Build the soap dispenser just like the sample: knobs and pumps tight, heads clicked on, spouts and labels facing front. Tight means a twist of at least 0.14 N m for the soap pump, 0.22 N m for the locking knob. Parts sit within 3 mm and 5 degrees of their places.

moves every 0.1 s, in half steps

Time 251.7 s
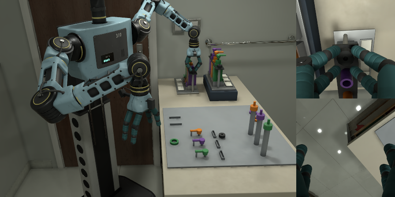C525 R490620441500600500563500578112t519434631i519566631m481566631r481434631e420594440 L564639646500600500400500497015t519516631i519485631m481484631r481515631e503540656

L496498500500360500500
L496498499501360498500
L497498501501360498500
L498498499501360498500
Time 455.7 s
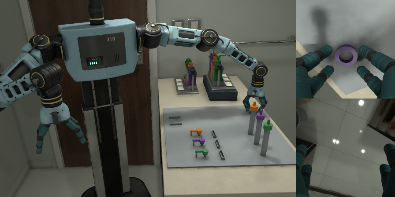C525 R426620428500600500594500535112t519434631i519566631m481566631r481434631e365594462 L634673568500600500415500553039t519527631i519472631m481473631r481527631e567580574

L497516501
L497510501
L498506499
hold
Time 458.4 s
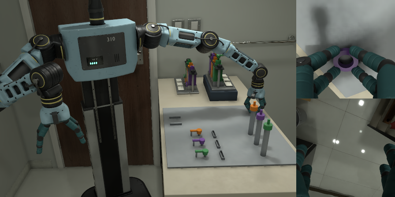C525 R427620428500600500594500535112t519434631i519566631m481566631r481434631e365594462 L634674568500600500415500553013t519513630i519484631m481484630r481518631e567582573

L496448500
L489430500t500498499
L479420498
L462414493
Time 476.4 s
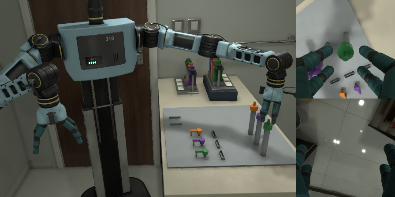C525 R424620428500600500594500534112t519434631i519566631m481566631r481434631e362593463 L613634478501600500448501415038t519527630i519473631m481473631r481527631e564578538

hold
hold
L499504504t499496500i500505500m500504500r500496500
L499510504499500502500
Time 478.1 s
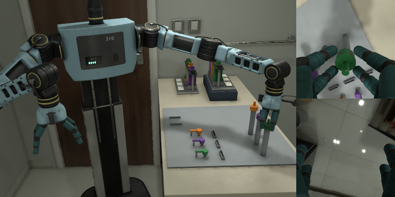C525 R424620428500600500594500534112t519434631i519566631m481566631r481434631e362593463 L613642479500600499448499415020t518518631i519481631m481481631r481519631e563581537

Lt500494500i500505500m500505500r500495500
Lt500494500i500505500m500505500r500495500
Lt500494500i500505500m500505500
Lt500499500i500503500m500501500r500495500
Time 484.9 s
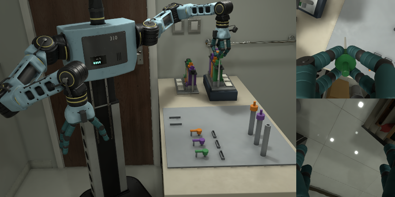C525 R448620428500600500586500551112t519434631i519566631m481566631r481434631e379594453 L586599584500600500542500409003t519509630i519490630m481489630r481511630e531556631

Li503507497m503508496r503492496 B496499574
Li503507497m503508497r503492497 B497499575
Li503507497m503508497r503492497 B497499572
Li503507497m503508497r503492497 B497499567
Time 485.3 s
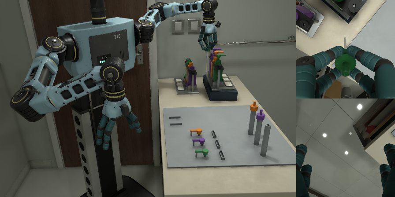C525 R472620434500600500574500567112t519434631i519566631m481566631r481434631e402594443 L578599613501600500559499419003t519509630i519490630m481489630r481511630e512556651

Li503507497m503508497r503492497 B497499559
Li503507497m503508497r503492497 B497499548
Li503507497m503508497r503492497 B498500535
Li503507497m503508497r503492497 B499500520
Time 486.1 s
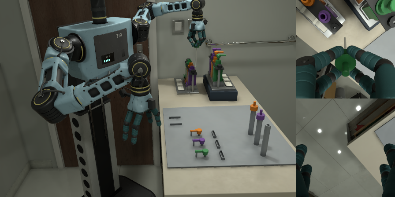C525 R491620441500600500563500578112t519434631i519566631m481566631r481434631e420594440 L566599635501600500571500429003t519509630i519490630m481489630r481511630e495556662

Li503507497m503508497r503492497
Li503507497m503508497r503492497
Li503507497m503508497r503492497
Li503507497m503508497r503492497
Li503507497m503508497r503492497
Li503507497m503508497r503492497
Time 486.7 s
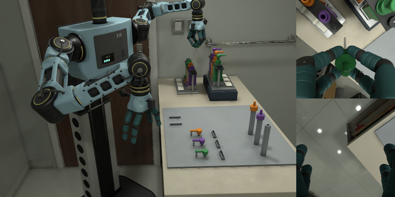C525 R490620442500600500563500578112t519434631i519566631m481566631r481434631e420594440 L566599635501600500571499429003t519509630i519490630m481489630r481511630e495556662

Li503507497m503508497r503492496
Li503507497m503508497r503492496
Li503507497m503508497r503492496
L497498507i503507497m503508497r503492497
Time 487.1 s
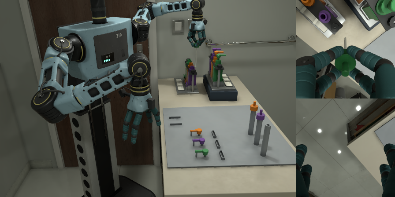C525 R490620442500600500563500578112t519434631i519566631m481566631r481434631e420594440 L566599635501600500571499429003t519509630i519490630m481489630r481510629e495556662

L496498516i503507497m503508497r503492497
L495498528i503507497m503508497r503492497
L494498541i503507497m503508497r503492497
L496498554i503507497m503508497r503492497
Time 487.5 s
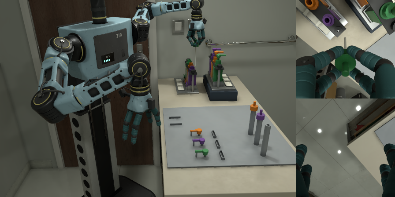C525 R490620442500600500563500578112t519434631i519566631m481566631r481434631e420594440 L566599639501600500571499429003t519509630i519490630m481489630r481511630e494555662

L495498567i503507497m503508497r503492497
L494498579i503507497m503508497r503492497
L492498590i503507497m503508497r503492497
L495498595t499494497i503508496m503509496r503491496
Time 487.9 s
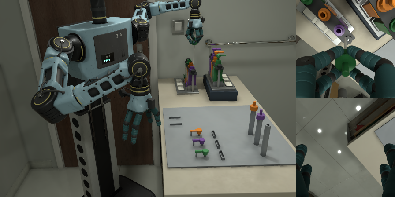C525 R490620442500600500563500578112t519434631i519566631m481566631r481434631e420594440 L566599654501600499571499429003t519509630i519490630m481489630r481511630e491555663

L493500598t499493497i504510496m503511495r503489495
L495500599t499492496i504511495m504512494r504488494
L495500599503502499500i504512494m504513494r504487494
L496500602i504512495m504513495r504488495
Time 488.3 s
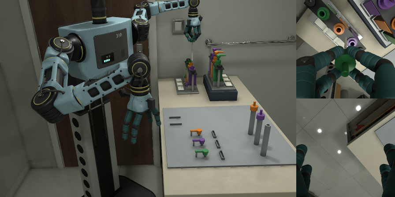C525 R490620442500600500563500578112t519434631i519566631m481566631r481434631e420594440 L565600671501600499570499429002t519508630i519490630m481489629r481510629e490555663

L496502602i504512495m504512495r504488495
L496502597t498493497i504512495m504512495r504488495
L495500588i504512495m504513494r504488494
L495502573i504512494m504513494r504488494
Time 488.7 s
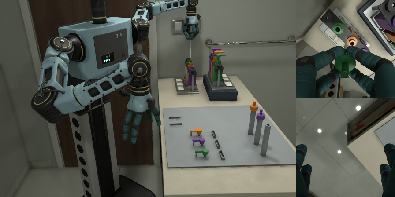C525 R491620442500600500563500578112t519434631i519566631m481566631r481434631e420594440 L565600687501600499570499429002t519508630i519490630m481489630r481510629e493555662

L496506559i504512494m504513494r504488494
L496514537i504512495m504513494r504488495
L496518520i504512495m504513494r504488495
L494514509t499494498i504510496m504511496r504490496
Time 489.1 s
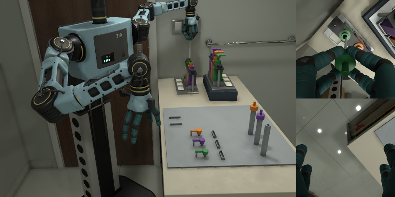C525 R490620442500600500563500578112t519434631i519566631m481566631r481434631e420594440 L565603693501600500570499429002t519508630i519490630m481489630r481510629e495556662

L495508502t499496499i503507497m503508497r503493497
Li503507497m503508497r503493497
Li503507497m503508497r503492497
Li503507497m503509496r503492496
Li503507497m503509496r503492496
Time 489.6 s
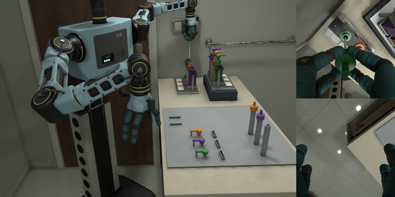C525 R490620442500600500563500578112t519434631i519566631m481566631r481434631e420594440 L565603693501600500570500429003t519509630i519490630m481489630r481510630e495557662

Li503507497m503508496r503492496
Lt499495498i504507498m503508497r503492497
Li504507497m503508497r503492497
Li504507497m503508497r503492497
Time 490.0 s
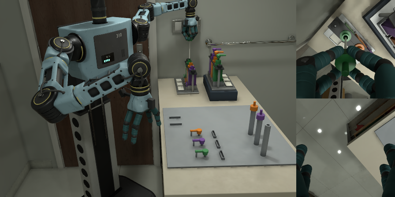C525 R490620442500600500563500578112t519434631i519566631m481566631r481434631e420594440 L565603693501600500570500429003t519509630i519490630m481489630r481510630e495557662

L498500499i504508497m504508497r503492497
L498506499i504507497m504509497r503492497
L496516499i504507497m504509497r504492497
L496524499500498500500i504507497m504509497r504492497
L494534500500496500500i504507497m504508497r504492497
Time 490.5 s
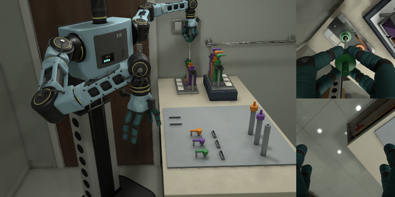C525 R491620442500600500563500578112t519434631i519566631m481566631r481434631e420594440 L565606693501600500570500429003t519509630i519490630m481489630r481510630e495557663

L496542499500492500500i504507497m504508496r504492497
L496552499500488500500i504507497m504508496r504492497
L496558499500482500500t499494497i504509496m504510495r504490495
L496562499500476500500t499493497i504511495m504511495r504489495
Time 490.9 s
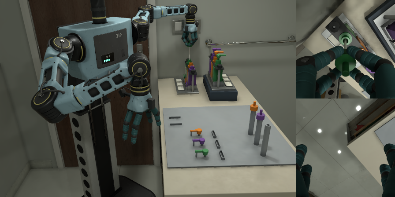C525 R490620442500600500563500578112t519434631i519566631m481566631r481434631e420594440 L565614693500600500575500433003t519509630i519490630m481489630r481510630e494560663

L496564499500472500500t499492496i504512494m504513494r504487494
L496562499501468498500i504512494m504513494r504488494e499524504
L496554499501464498500i504512494m504513494r504488494
L496542499501460498500i504512495m504513494r504488494
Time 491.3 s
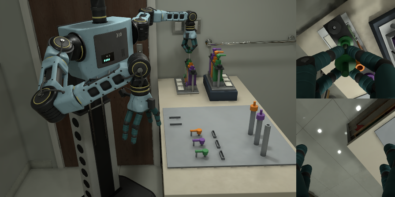C525 R490620442500600500563500578112t519434631i519566631m481566631r481434631e420593440 L565624693500600500584500446002t519508630i519490630m481490630r481510629e494563663

L497534497500458500500t498493497i504512495m504513494r504488495
L499526497500458500500i504512495m504513494r504488495
L497524497500460500500i504512495m504513494r504488495
L496520499501464498500i504512495m504513494r504488495
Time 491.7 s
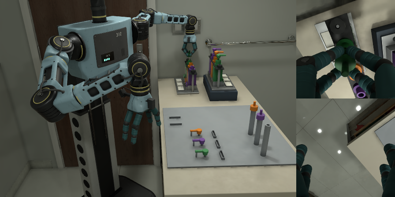C525 R490620442500600500563500578112t519434631i519566631m481566631r481434631e420593440 L565631693500600500595500470002t519508630i519490630m481490630r481510629e495564663

L496518499501468498500i504512495m504513494r504488495
L496514499500474500500i504512495m504513494r504488495
L498510499500480500500i504512494m504513494r504488494
L497508501500488500500i504512494m504513494r504488494
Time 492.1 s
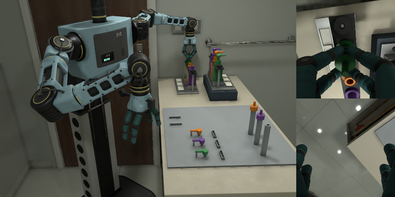C525 R490620442500600500563500578112t519434631i519566631m481566631r481434631e420593440 L565634692500600501599500487002t519508630i519490630m481490630r481510629e495565663

Li504512494m504513494r504488494
Li504511495m504513494r504488495
Li504511495m504513494r504488495
Lt499494498i504510496m504511495r504490496
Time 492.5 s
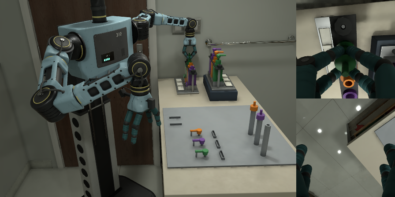C525 R490620442500600500563500578112t519434631i519566631m481566631r481434631e420593440 L565634693500600501599500489002t519508630i519490630m481490630r481510630e495565663

Li504509496m504511496r504491496
Li504509496m504511495r504490495
Lt499495498i504507497m504508497r504493497
Li504507497m504508496r504493496
Li504507497m504508497r504493497
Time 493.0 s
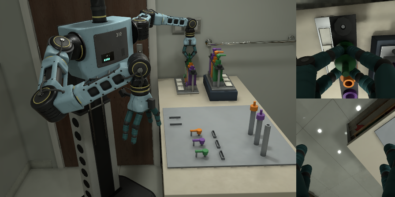C525 R491620442500600500563500578112t519434631i519566631m481566631r481434631e420593440 L565635693500600501599500489002t519509630i519490630m481490630r481510630e495565663

Li504507497m504508497r504492497
Li504507497m504508497r504492497
L496500500i504507497m504509496r504492497
L496504500i504507497m504509496r504492497
L496506500i504507497m504509496r504492497
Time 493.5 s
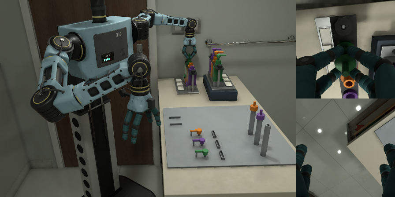C525 R491620442500600500563500578112t519434631i519566631m481566631r481434631e420593440 L565635693500600501599500489003t519509630i519490630m481490630r481510630e495565663

L498506499i504507497m504508497r504492497
L498506499i504507497m504508497r504492497
L498506499i504507497m504508497r504492497
Li504507497m504509496r504492496
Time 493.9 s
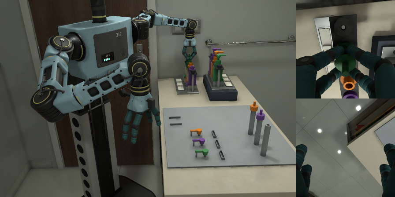C525 R490620442500600500563500578112t519434631i519566631m481566631r481434631e420593440 L565636693500600501599500489003t519509630i519490630m481489630r481510630e495566663

L497504501i504507497m504509496r504492496
L496504500i504507497m504509496r504492496
L496506500i504507497m504508496r504492497
L496506499500498500500i504507497m504508496r504492497
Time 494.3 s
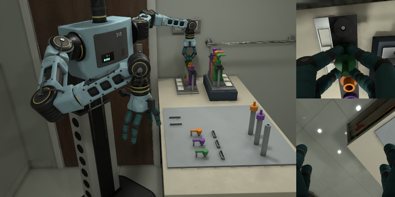C525 R490620442500600500563500578112t519434631i519566631m481566631r481434631e420593440 L565637693500600501599500489003t519509630i519490630m481490630r481510629e496566663

Li504507497m504508497r504492497
L496502499i504508496m504509496r504492496
L496498499t498494497i504510495m504511495r504490495
Lt498493497i504510495m504512495r504489495
Li504510496m504511495r504490496
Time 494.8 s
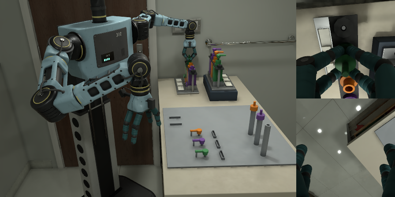C525 R491620442500600500563500578112t519434631i519566631m481566631r481434631e420593440 L565638693500600501599500490002t519509630i519490629m481490629r481510629e496566663

Li504510496m504511495r504490496
Li504510496m504511495r504490496
Li504510496m504511495r504490495
L496498500500504500500i504510496m504511495r504490495
L496498500498516499500i504510496m504511495r504490496
L496500500498534499500i504510496m504511495r504490496
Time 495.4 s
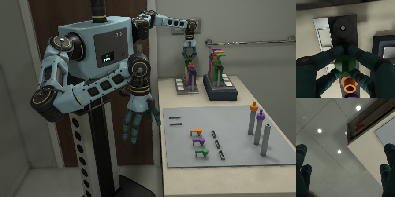C525 R490620442500600500563500578112t519434631i519566631m481566631r481434631e420593440 L564638693500600501599500487002t519508630i519490630m481490629r481510629e496566663

L497500501500554500500i504510495m504511495r504490495
L497500501500572500500i504511495m504512495r504489495
L498500499500586500500i504512495m504513495r504488495
L496500499500598500500i504511495m504513494r504488495
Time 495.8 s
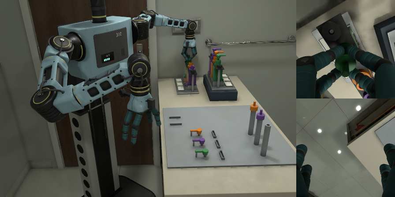C525 R490620442500600500563500578112t519434631i519566631m481566631r481434631e420593440 L565638693500600500584500446002t519509630i519491630m481490630r481510629e496566663

L496500499501612498500t499492497i504511495m504513494r504488495
L496500500498620499500i505511495m504512494r504488495
L497500501498626499500i505511495m504512494r504488495
L497500501500628500500i505512495m504512494r504488494
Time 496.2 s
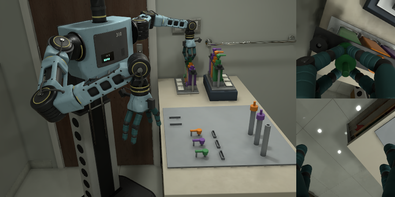C525 R490620442500600500563500578112t519434631i519566631m481566631r481434631e420593440 L565638693500600499529499404002t519508630i519490630m481490629r481510629e496567663

L498500499500628500500i505512495m504512494r504488494
L496498499500628500500i505512495m504512494r504488494
L496498500500628500500i505512495m505512495r505488495
L496500500500628500500i505512495m505512495r505488495
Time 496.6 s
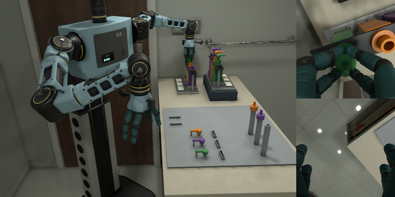C525 R490620442500600500563500578112t519434631i519566631m481566631r481434631e420593440 L565638693500600499465499406002t519508630i519490630m481490629r481510629e496567663

L498500499500628500500i505512495m505512495r505488495
L498500499500628500500i505512494m505512494r505488494
L498500499500628500500i505512494m505513494r505488494
L496500500500628500500i505512494m505513494r505488494
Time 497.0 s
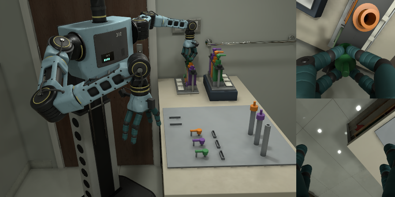C525 R490620442500600500563500578112t519434631i519566631m481566631r481434631e420593440 L565638693500600500407500464001t519508630i519490630m481490629r481510629e496568663

L496498499500628500500i505512494m505512494r505488494
L496498499500628500500i505512495m505512495r505488495
L498500499500628500500i505512495m505512495r505488495
L497500501500628500500i505512495m505512495r505488495
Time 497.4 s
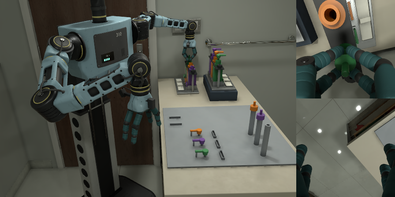C525 R490620442500600500563500578112t519434631i519566631m481566631r481434631e420593440 L565638693500600500407500537001t519508630i519490630m481490630r481510629e495568663

L496500500500628500500i505512494m505513494r505488494
L496498499500628500500i505512494m505513494r505488494
L496498499500628500500i505512494m505513494r505488494
L496500499500628500500i505512495m505513494r505488495
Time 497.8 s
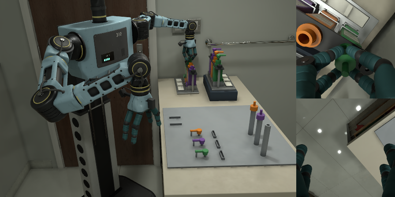C525 R491620442500600500563500578112t519434631i519566631m481566631r481434631e420593440 L565638693500600500457500590001t519508630i519490630m481490630r481510629e495568663

L496500499500628500500i505512495m505512494r505488494
L496500499502628501500i505512495m505512494r505488494
L496498500502628501500i505512494m505512494r505488494
L497498501500624500500i505512494m505512494r505488494
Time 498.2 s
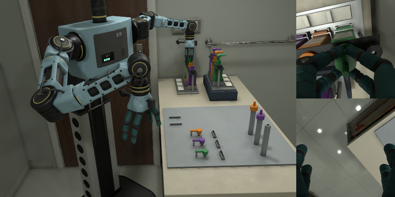C525 R490620442500600500563500578112t519434631i519566631m481566631r481434631e420593440 L565638693500600501521499598001t519508630i519490630m481490629r481510629e495568664

L497500501500610500500i505512495m505512495r505488495
L498500499500588500500i505512495m505512495r505488495
L496500499500556500500i505512495m505512495r505488495
Lt498493496i505512494m505512494r505488494
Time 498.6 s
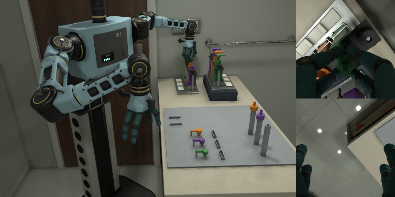C525 R490620442500600500563500578112t519434631i519566631m481566631r481434631e420593440 L565638693500600501571500571001t519508630i519490630m481490629r481510629e495568663

Lt498494497i505510495m505510495r505490495
Lt498493497i505511495m505512495r505488495
Li505511495m505512495r505488495
Lt499493497i503510496m503511495r503489495
Lt499497499i502505498m502505498r502495498
Lt500501500i500499500m500499500r500501500
Lt500503500i500497500m500497500r500503500
Lt500504500i500495500m500495500r500504500
Lt499508500i500493500m500492500r500507500
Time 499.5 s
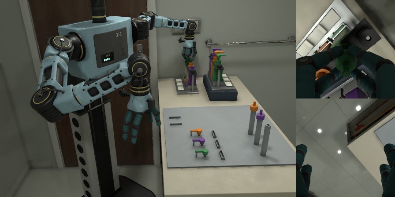C525 R490620442500600500563500578112t519434631i519566631m481566631r481434631e420593440 L564638693500600501572500570005t519510630i519489630m481489629r481512629e495568663

L497498501t499510501i500491501m500490501r500509501
Lt499509501i500491502r500510502
Lt500504500i500496501m500498501
L496496499500490500500t500500501i500499501r500500501
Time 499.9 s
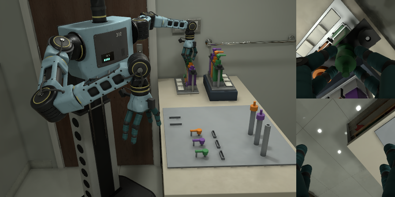C525 R491620442500600500563500578112t519434631i519566631m481566631r481434631e420593440 L565639693500600501572500570024t518520631i519480631m481480630r481521630e496569663

L496496499501474498500t500498500i500501500
L496496499501450498500r500497500
L497498501500430500500i500501500
L498498499500414500500
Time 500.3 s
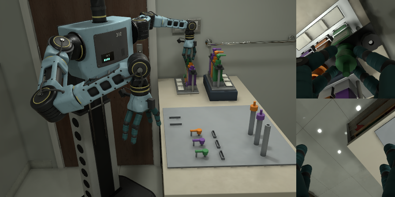C525 R490620442500600500563500578112t519434631i519566631m481566631r481434631e420593440 L564638693500600501553499585023t518519631i519480631m481481631r481520631e495568664

L498498499500404500500
L498498499500390500500
L496498500500378500500
L496498500500368500500
